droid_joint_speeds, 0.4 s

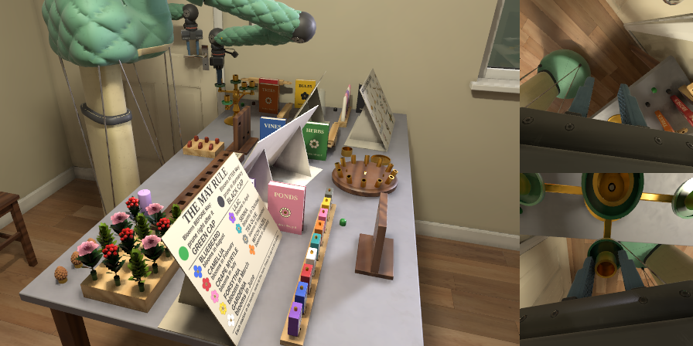R joints 67 36 -104 129 -124 82 -39, 457 -36 212, 1 0 -100, -67 -74 -1, 35. L joints 41 64 -62 132 63 -90 -54, 525 283 292, 0 0 -100, 89 -45 1, 36. Torso joints 938. Base. Camera -764 -1639 750, 60 64 -47, 73 -68 0

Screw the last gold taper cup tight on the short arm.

[0.34, -0.10, -0.37, 0.00, 0.08, -0.27, -2.02, 0.69, 0.00, 0.00, 0.00, 0.00, 0.00, 0.00, 0.00, 0.67, 0.002, 0.000, 0.000, 0.000]
